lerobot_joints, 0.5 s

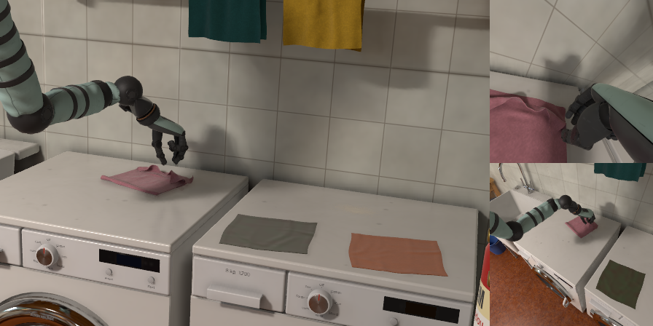R joints 7 22 76 40 -55 -8, 583 -178 75, 6 -5 -100, 76 -64 8, 17, tips 15 31 125, 22 66 126, 5 62 126, -11 40 66, -27 38 60. Torso joints 485. Base. Camera -1183 -929 621, 92 28 -28, 30 -95 5
{"j1.pos": 6.8, "j2.pos": 21.9, "j3.pos": 76.4, "j4.pos": 39.8, "j5.pos": -55.2, "j6.pos": -7.9, "grip.pos": 18, "thumb_x.pos": 15.0, "thumb_y.pos": 31.3, "thumb_z.pos": 124.6, "index_x.pos": 22.1, "index_y.pos": 65.6, "index_z.pos": 125.9, "middle_x.pos": 5.0, "middle_y.pos": 61.8, "middle_z.pos": 125.6, "ring_x.pos": -11.3, "ring_y.pos": 40.2, "ring_z.pos": 66.3, "little_x.pos": -27.0, "little_y.pos": 37.6, "little_z.pos": 59.9, "t1.pos": 485.2, "forward.pos": 0.0, "left.pos": 0.0, "turn_left.pos": 0.0}

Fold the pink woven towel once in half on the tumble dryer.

{"j1.pos": 4.5, "j2.pos": 20.7, "j3.pos": 71.3, "j4.pos": 39.9, "j5.pos": -46.7, "j6.pos": -1.7, "grip.pos": 11, "thumb_x.pos": 15.1, "thumb_y.pos": 33.7, "thumb_z.pos": 123.9, "index_x.pos": 21.8, "index_y.pos": 61.1, "index_z.pos": 125.3, "middle_x.pos": 5.0, "middle_y.pos": 59.2, "middle_z.pos": 125.1, "ring_x.pos": -11.3, "ring_y.pos": 39.5, "ring_z.pos": 66.4, "little_x.pos": -27.0, "little_y.pos": 37.6, "little_z.pos": 58.9, "t1.pos": 485.2, "forward.pos": 0.1, "left.pos": -0.1, "turn_left.pos": 0.0}
